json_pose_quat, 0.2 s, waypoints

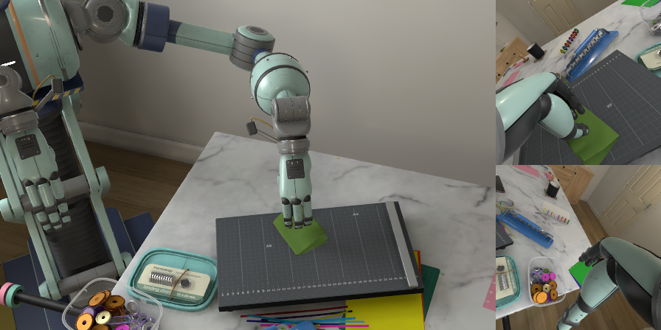R 514 10 1047, 0 0 -100, 100 0 0, 96, tips 15 -12 123, 21 106 124, 4 106 125, -13 107 122. L 579 435 854, 0 0 -100, -94 35 0, 17, tips 15 -30 125, 21 -63 126, 4 -61 125, -13 -62 121. Camera 1459 49 1891, -69 24 -68, 39 92 -8
{"right": {"position": [0.514, 0.010, 1.047], "rotation": [0.001, 0.707, 0.707, 0.000], "gripper": 0.096, "thumb": [0.015, -0.012, 0.123], "index": [0.021, 0.106, 0.124], "middle": [0.004, 0.106, 0.125], "ring": [-0.013, 0.107, 0.122]}, "left": {"position": [0.579, 0.435, 0.854], "rotation": [0.001, -0.569, 0.823, -0.001], "gripper": 0.017, "thumb": [0.015, -0.030, 0.125], "index": [0.021, -0.063, 0.126], "middle": [0.004, -0.061, 0.125], "ring": [-0.013, -0.062, 0.121]}}

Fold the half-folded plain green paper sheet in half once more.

{"right": {"position": [0.515, 0.011, 1.047]}, "left": {"position": [0.581, 0.432, 0.862], "rotation": [0.006, -0.631, 0.776, -0.005], "thumb": [0.015, -0.031, 0.125], "middle": [0.004, -0.063, 0.125], "ring": [-0.013, -0.064, 0.121]}}
